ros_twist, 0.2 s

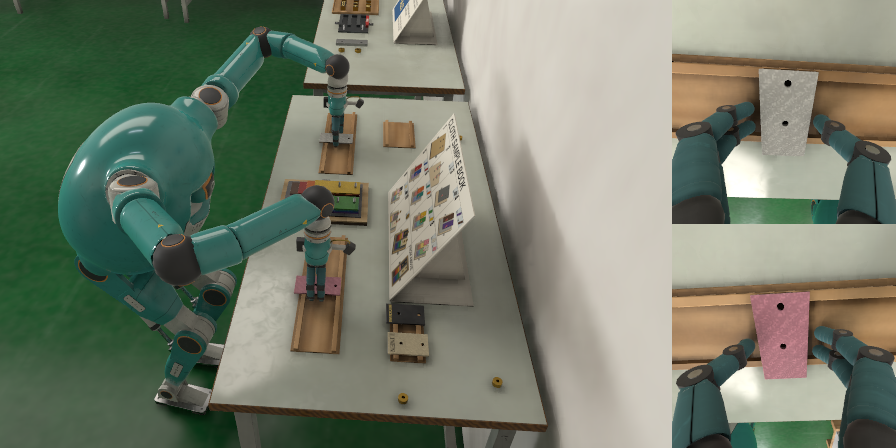R 527 -251 874, 0 0 -100, 13 -99 0, 65, tips 0 -41 145, 12 41 146, -12 40 146. L 444 408 873, 0 0 -100, 13 -99 0, 66, tips 0 42 145, 12 -41 147, -12 -40 147. Base. Camera 733 -1143 1813, -14 76 -64, 98 19 1

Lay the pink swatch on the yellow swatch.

right_twist: {linear: {x: -0.001, y: 0.000, z: -0.009}, angular: {x: 0.00, y: 0.00, z: 0.00}}
right_gripper: {position: 0.065}
right_thumb: {thumb_x: 0.000, thumb_y: 0.000, thumb_z: 0.000}
right_index: {index_x: 0.000, index_y: 0.000, index_z: 0.000}
right_middle: {middle_x: 0.000, middle_y: 0.000, middle_z: 0.000}
left_twist: {linear: {x: 0.001, y: -0.001, z: -0.010}, angular: {x: 0.00, y: 0.00, z: 0.00}}
left_gripper: {position: 0.066}
left_thumb: {thumb_x: 0.000, thumb_y: 0.000, thumb_z: 0.000}
left_index: {index_x: 0.000, index_y: 0.000, index_z: 0.000}
left_middle: {middle_x: 0.000, middle_y: 0.000, middle_z: 0.000}
cmd_vel: {linear: {x: 0.000, y: 0.000}, angular: {z: 0.00}}
